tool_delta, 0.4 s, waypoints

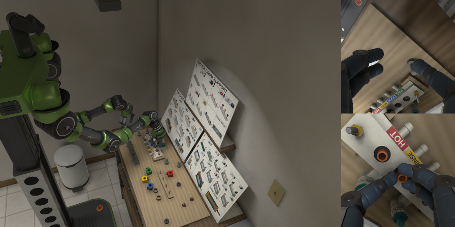R -50 1297 1207, -14 99 -1, -97 -13 22, 1, tips 0 -9 144, 12 8 146, -12 11 146. L -244 1229 1334, 1 100 0, 54 0 84, 39, tips 0 29 146, 12 -27 146, -12 -27 146. Base. Camera 1353, 2 65 76, 100 -4 0

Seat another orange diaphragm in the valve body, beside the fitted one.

R499500504499500500499t500502499i500499500m500498500 L500500500500500500501t500500500i500500500m500500500 B500500500
